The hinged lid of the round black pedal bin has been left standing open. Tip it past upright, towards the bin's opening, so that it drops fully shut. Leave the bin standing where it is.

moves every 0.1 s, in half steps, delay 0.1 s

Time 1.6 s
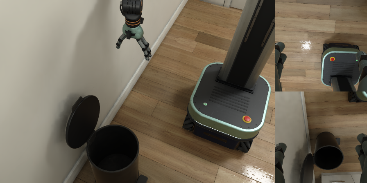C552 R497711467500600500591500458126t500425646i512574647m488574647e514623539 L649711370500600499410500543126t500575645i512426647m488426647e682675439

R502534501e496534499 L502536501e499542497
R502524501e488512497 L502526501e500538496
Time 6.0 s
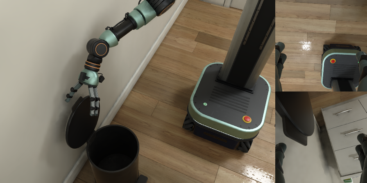C552 R446722401471569434581482445126t500425646i512574647m488574647e524658485 L649716370500600499410500543126t500575645i512426647m488426647e681682439

R509520493
R517514490
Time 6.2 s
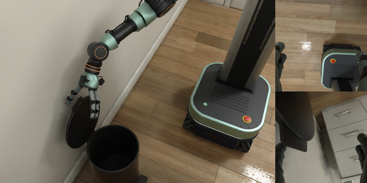C552 R447725400470569434581482445126t500425646i512574647m488574647e524658483 L649716370500600499410500543126t500575645i512426647m488426647e681682439

R526508489
R534500485
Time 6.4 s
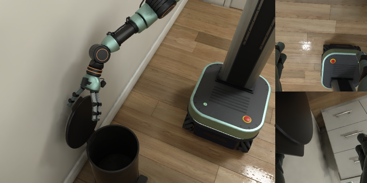C552 R449726399470569434581482445126t500425646i512574647m488574647e526659483 L649716370500600499410500543126t500575645i512426647m488426647e681682439

R539490483498500495500
R544486481496500490500
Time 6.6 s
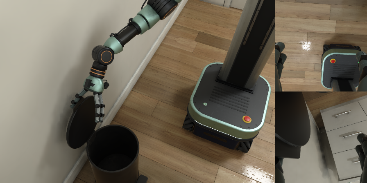C552 R453726397471569434581481445126t500425645i512574647m488574647e527661485 L649716370500600499410500543126t500575645i512426647m488426647e681682439

R552486478494500489500
R560488474494500487500
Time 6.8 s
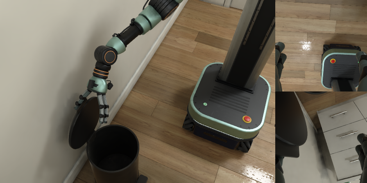C552 R458725394474569432580476445126t500425645i512574647m488574647e529663487 L649716370500600499410500543126t500575645i512426647m488426647e681682439

R568490471493500484500
R576494466490500483500
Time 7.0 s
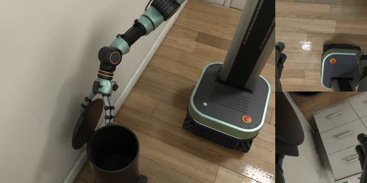C552 R465724391478569431578471445126t500425645i512574647m488574647e531665488 L649716370500600499410500543126t500575645i512426647m488426647e681682439

R581506465490500481500
R576512466490500481500
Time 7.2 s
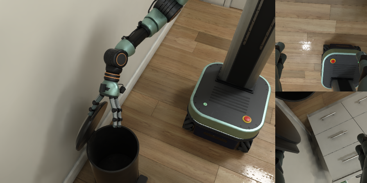C552 R474724387482568428576463447126t500425645i512574647m488574647e534668488 L649716370500600499410500543126t500575645i512426647m488426647e681682439

R568518469492500482500
R557518475493500484500
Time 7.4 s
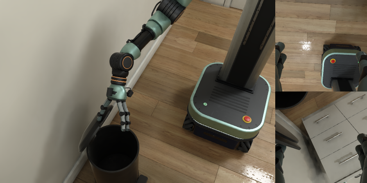C552 R481726384487566426573457448126t500425645i512574647m488574647e538670487 L649716370500600499410500543126t500575645i512426647m488426647e681682439

R533512487
R512502498
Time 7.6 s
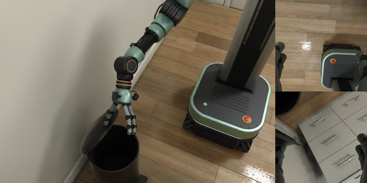C552 R485728382489566425572453448126t500425645i512574647m488574647e539670486 L649716370500600499410500543126t500575645i512426647m488426647e681682439

hold
hold
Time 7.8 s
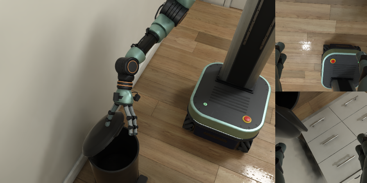C552 R485728382489566425572453448126t500425645i512574647m488574647e539671486 L649716370500600499410500543126t500575645i512426647m488426647e681682439

hold
R506470507
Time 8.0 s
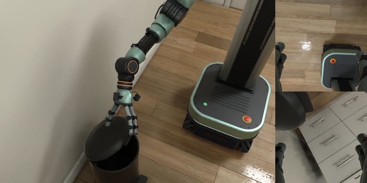C552 R485728382489566425572453448126t500425645i512574647m488574647e539671486 L649716370500600499410500543126t500575645i512426647m488426647e681682439

R514442514
R518422520
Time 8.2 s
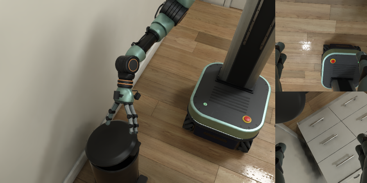C552 R487723383489566426572453448126t500425645i512574647m488574647e539671490 L649716370500600499410500543126t500575645i512426647m488426647e681682439

R520420521
R517428517498498499500
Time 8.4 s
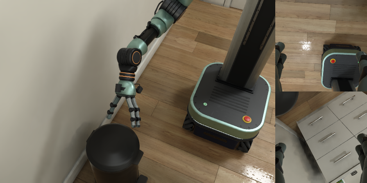C552 R489714385489566425572453448126t500425645i512574647m488574647e538671495 L649716370500600499410500543126t500575645i512426647m488426647e681682439

R514446514
R508468507
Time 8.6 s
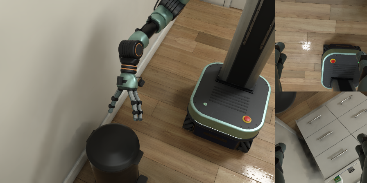C552 R490708387490565425572453449126t500425645i512574647m488574647e537671498 L650716370500600499410500543126t500575645i512426647m488426647e681682439

R503486503500500500500
hold
